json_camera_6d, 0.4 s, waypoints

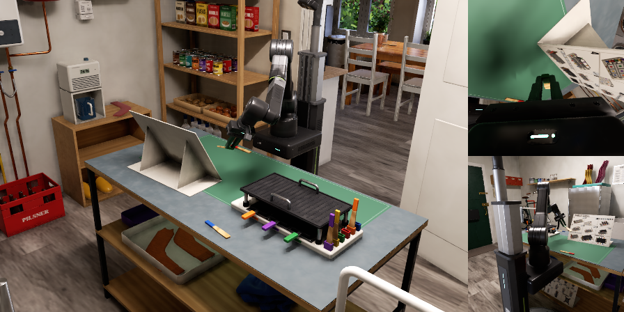R -15 -42 1856, -44 63 63, -89 -20 -42, 15. Base. Camera 875, 1 -92 -40
{"arm": {"position": [-0.015, -0.042, 1.856], "rotation": [0.136, 0.746, -0.652, -0.886, -0.203, -0.417], "gripper": 0.015}, "base": [0.000, 0.000, 0.000]}

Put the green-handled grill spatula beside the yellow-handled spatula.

{"arm": {"position": [-0.015, -0.043, 1.856], "rotation": [0.136, 0.746, -0.652, -0.886, -0.204, -0.417], "gripper": 0.000}, "base": [0.001, 0.116, -0.002]}
